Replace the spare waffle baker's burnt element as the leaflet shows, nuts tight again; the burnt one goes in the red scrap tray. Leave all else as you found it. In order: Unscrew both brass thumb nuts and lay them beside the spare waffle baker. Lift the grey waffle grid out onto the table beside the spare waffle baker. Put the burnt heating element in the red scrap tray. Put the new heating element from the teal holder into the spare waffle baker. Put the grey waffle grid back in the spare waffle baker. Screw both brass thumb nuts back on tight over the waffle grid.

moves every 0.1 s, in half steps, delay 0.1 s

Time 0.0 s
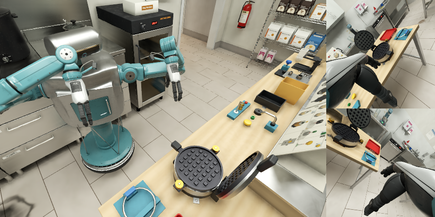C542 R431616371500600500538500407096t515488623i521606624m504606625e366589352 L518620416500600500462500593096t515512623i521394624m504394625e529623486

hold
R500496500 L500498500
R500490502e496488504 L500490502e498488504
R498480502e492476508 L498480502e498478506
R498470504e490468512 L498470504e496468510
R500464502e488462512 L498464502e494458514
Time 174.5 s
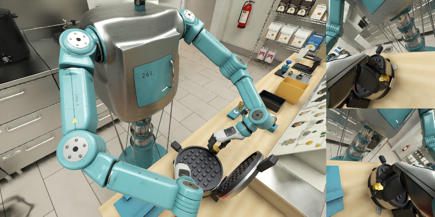C542 R522650316502600507526493596022t515528624i522563625m504565625e454590310 L567650356493600500600507495022t515473624i521435625m504437625e584587418

Rt501517495i499491497m500494498 L498500500502538500500t500489497i500507498m500502499
Rt502518495 L500500500502512500500t500490497i500505498m500501499
R504500500500502498500t502519495i499490497m500492498 Lt500491498
Lt500488497i500508498m500502499
Lt500485496i499510497m500503499
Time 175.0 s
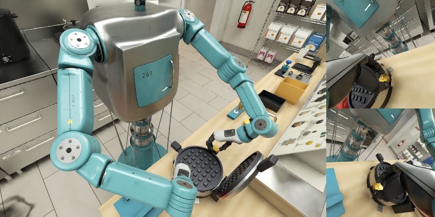C542 R522650316502600507531493595021t514528624i522563625m504565625e452591310 L567650356493600502597507478023t515474624i522435625m504436624e580585412

Rt501510498i499495499m500496499 L500500500500496500500t500492499i499505499m500502500
R504498498498498500500t500500499i500500499m500500499 L500498500500490500500t501500500i500499500m500499500
R506496498498492500500t500499500i500501500m500501500 L500494500500474500500t500501500
R506492498500484500500t500498500i500501500m500502500 L500492500500454500500t501501500i500498500m500498500e535506555
R504490500500476500500t500498500i500502500m500502500 L500492502500430500500t501501500i500497500m500497500e546510581
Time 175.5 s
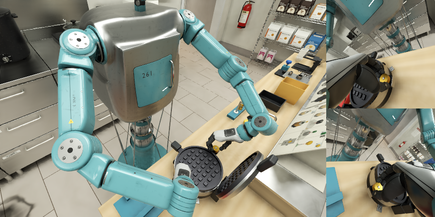C542 R523649316502600506525494597026t515525624i522565625m504567625e454590310 L567649356493600501600507497027t515476625i521434625m504435625e585586419

R500492500500470500500t500498500i500502500m500503500 L500496502500406500500t501502500i500497500m500496500e547516607
R500494500500466500500t500493500i500509500m500507500 L500496500498394500500t500506500i500494500m500492500
R500496500500466500500t500494500 L500496500498398500500i500495500
R500498500500468500500t500496500 L498498500498406500500t500503500
R500500500500470502500 L496502500498410502500t500501500i500498501e504516566
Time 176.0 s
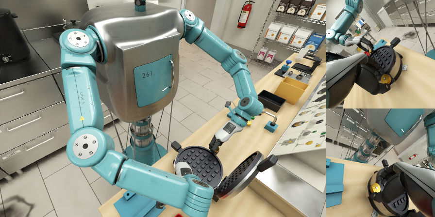C542 R523648316500600507496493600040t514519624i522574625m504574625e463588311 L567648356496600496565505575039t515481625i521427625m504427625e594589444

R500500498500472502500t501500500m500501500 L496500498498412502500m500499501e479546557
R500502498500472500500 L498500498498410500500i500499500
R500502500498470500500 L500500498498406500500
R500500500498468500500 L502498496498402498500
R500500500500466500500 L502500498500394498500
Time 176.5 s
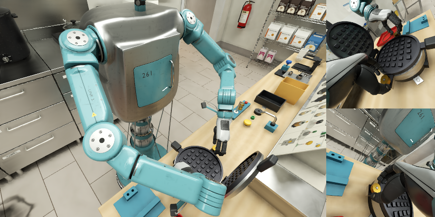C542 R523648316498600506468494595041t515519624i522574625m504575625e472586314 L567648356500600493487507599041t515481625i521426625m504426626e585602452

R502500500500464500500 L502500498500386498500
R502502500500462500500 L502504498500384498500
R502506500500462500500 L502506500500384498500
R500510500498466502500 L500510500502392498500e420528416
R500510498498470502500 L498512502502408498500e436510421
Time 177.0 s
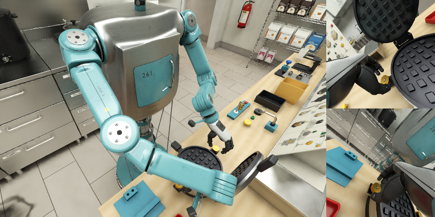C542 R523649316496600505439493579041t515519624i522574625m504575625e480584318 L567649356506600496409507540041t515481625i521425625m504426626e562617437

R500506498500482500500 L498508502504444498500e461502449
R500502500
hold
L498502500500500500500
hold
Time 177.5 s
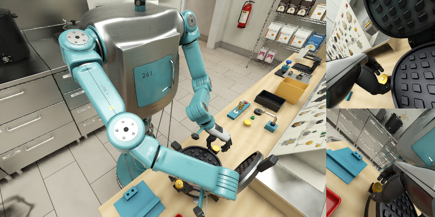C542 R523650316495600505433493574041t515519624i522574625m504575625e482584320 L567650356507600499402507517041t515481625i521425625m504426626e558617430

hold
Rt500503500i499497500m500498500 Lt500496500i500503500m500504500
Rt500508500i499492500m500492500 Lt500491500i500508500m500509500
Rt500505500i500494500m500494500 Lt500497500i500503500m500502500
Rt501512497i500493498m500496499 Lt501486497i499508498m501505498
Rt503528490i499483494m500492497 Lt503471490i499517495m501509496
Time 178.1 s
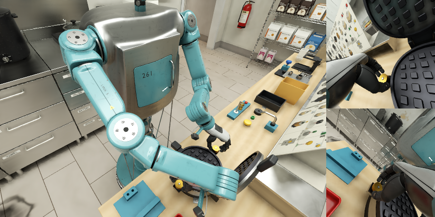C542 R523650316496600505433493574029t515524624i521568625m504569625e482584320 L567650356507600499402507517031t515476625i521431625m504431626e557618430

Rt505543480i499474489m500487495 Lt505456479i499527489m501515494
Rt505544478i499473489m500487495 L504498500t506456477i499526489m500513495
Rt505544477i499473488m501487495 Lt506455476i499528488m500514495
R500500504500502500500i498473488m501486495 L504498500500504498500
R500500506500522500500t504542478e488498490 L504498500500524498500t505456477
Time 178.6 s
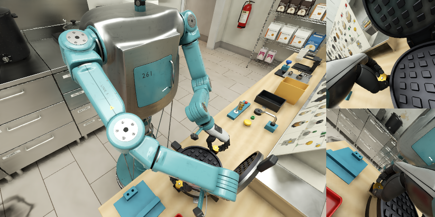C542 R523650315496600505433494574019t517530623i522563624m504565624e482584319 L566650356507600499402507517022t516471624i517435624m503435624e557618430

R500500506502546500500t503539480i498475489m501487495 L506498500500548500500t504459479i503527489m501512495
R500500506502570500500t503536483i498479491m501489496 L506498500500576500500t502463483i503524491m501510496
R502502506502588500500t502533486i498482493m500491496 L504498500500596500500t501466485i504521492m502508497
R502502504502590500500t502529489i497485495m500492497 L504498500498598500500t499469487i504519493m502506497e584460570
R504502504502578498500t502527490i499486495m500493497 L504500498498586500500t499471489i502518494m501505498
